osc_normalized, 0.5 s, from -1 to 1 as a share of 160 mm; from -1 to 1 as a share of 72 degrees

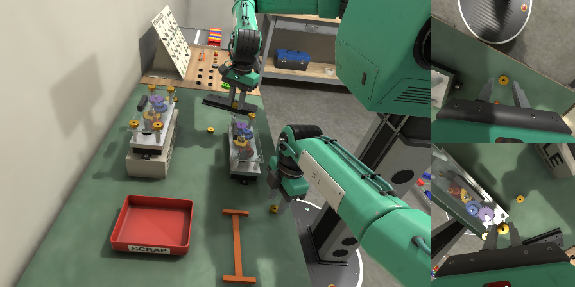R 422 -104 135, 0 -1 -100, 84 -54 0, 25. L 311 232 39, -1 0 -100, -30 95 0, 42. Base. Camera 519 657 552, -5 -79 -62, -99 -2 10

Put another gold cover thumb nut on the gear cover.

[-0.005, 0.004, -0.089, 0.001, 0.001, 0.072, 1.00, 0.000, 0.000, 0.000, 0.000, 0.000, 0.000, 0.24, 0.000, 0.000, 0.000]
